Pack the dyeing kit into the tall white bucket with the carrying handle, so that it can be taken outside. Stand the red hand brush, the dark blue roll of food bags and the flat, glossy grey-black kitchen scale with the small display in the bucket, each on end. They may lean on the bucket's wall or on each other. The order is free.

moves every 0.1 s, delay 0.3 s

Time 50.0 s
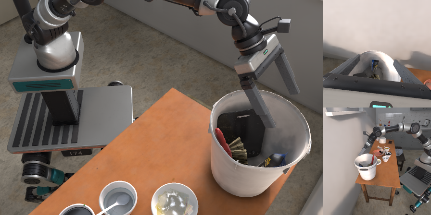C550 R572649368550576458436500423128e454595430

hold
hold
hold
hold
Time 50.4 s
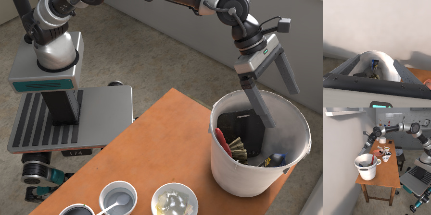C550 R572649368550576458436500423128e454595430

hold
hold
hold
hold
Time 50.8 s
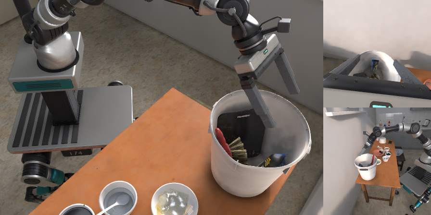C550 R572649368550576458436500423128e454595430

done
